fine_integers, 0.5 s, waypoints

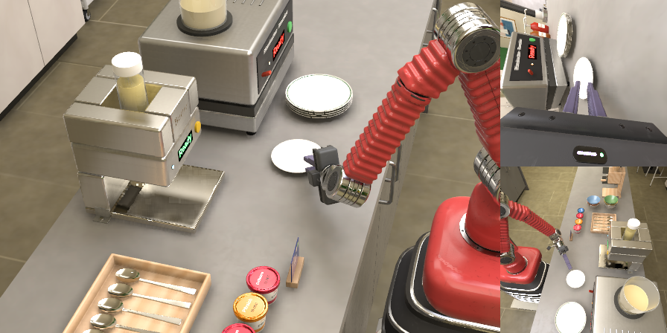R 487 -23 50, 50 -74 -46, -26 38 -89, 18. Camera 123 1417 1288, 26 -72 -64, -95 -30 -5
48672,-2250,5026,-7168,23471,-14240,1767

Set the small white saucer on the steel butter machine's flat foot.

48970,-1822,1997,-7166,23477,-14231,1767
